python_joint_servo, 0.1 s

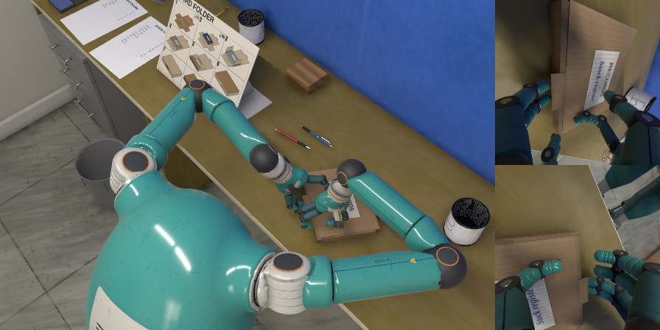R joints 97 75 -64 128 105 -79 -62, 364 -138 42, -23 22 -95, -69 65 31, 42, tips 0 -30 129, 12 30 131, -12 30 131. L joints 107 42 -74 128 -127 73 72, 424 -87 55, 36 -45 -82, 64 -52 57, 79, tips 0 49 146, 12 -47 146, -12 -48 147. Torso joints 332. Base. Camera -272 -508 1302, 43 42 -80, 62 -78 -7
right.servo_j([1.701, 1.306, -1.118, 2.236, 1.825, -1.380, -1.086])
right.gripper.move(0.042)
right.move_thumb(0.000, -0.030, 0.129)
right.move_index(0.012, 0.030, 0.131)
right.move_middle(-0.012, 0.030, 0.131)
left.servo_j([1.876, 0.731, -1.283, 2.227, -2.225, 1.278, 1.258])
left.gripper.move(0.079)
left.move_thumb(0.000, 0.049, 0.146)
left.move_index(0.012, -0.047, 0.146)
left.move_middle(-0.012, -0.048, 0.147)
torso.move(0.332)
base.move(0.000, 0.000, 0.000)

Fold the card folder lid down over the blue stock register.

right.servo_j([1.677, 1.305, -1.123, 2.213, 1.838, -1.366, -1.124])
right.gripper.move(0.048)
right.move_thumb(0.000, -0.035, 0.132)
left.servo_j([1.874, 0.724, -1.285, 2.211, -2.230, 1.270, 1.250])
left.gripper.move(0.078)
left.move_index(0.012, -0.044, 0.147)
left.move_middle(-0.012, -0.047, 0.147)
base.move(0.000, 0.000, 0.001)
